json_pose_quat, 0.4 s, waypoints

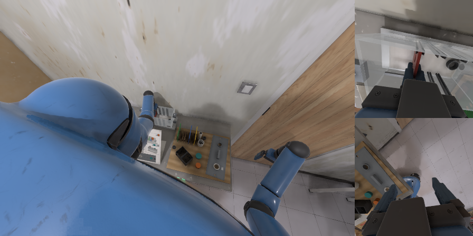R 547 -251 216, 0 0 -100, 0 -100 0, 94. L 458 605 92, 0 0 -100, 43 -90 0, 9. Base. Head 38 55. Camera 87 44 936, 45 35 -82, 62 -79 0
{"right": {"position": [0.547, -0.251, 0.216], "rotation": [0.000, -1.000, 0.000, 0.000], "gripper": 0.094}, "left": {"position": [0.458, 0.605, 0.092], "rotation": [0.000, -0.975, -0.220, 0.001], "gripper": 0.009}, "base": [0.000, 0.000, 0.000], "head": [0.663, 0.960]}

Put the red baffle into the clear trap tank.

{"left": {"position": [0.458, 0.604, 0.092], "rotation": [0.000, -0.976, -0.216, 0.001], "gripper": 0.024}, "base": [0.000, 0.000, -0.001]}
